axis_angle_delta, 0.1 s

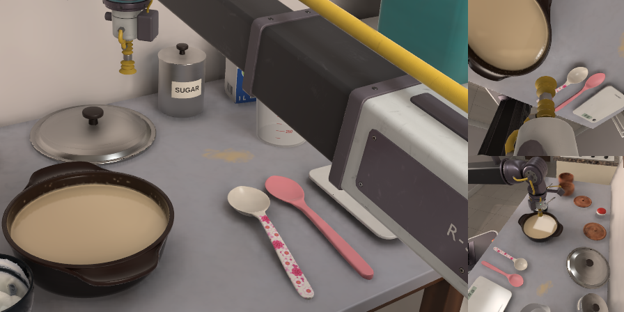R 638 -556 255, 0 0 -100, 0 -100 0, 40. Camera 319 346 675, 15 -85 -50, -98 -20 5

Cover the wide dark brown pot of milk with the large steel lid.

position: 3.1 -4.7 -1.2; rotation: -0.88 -0.47 0.00 0.2
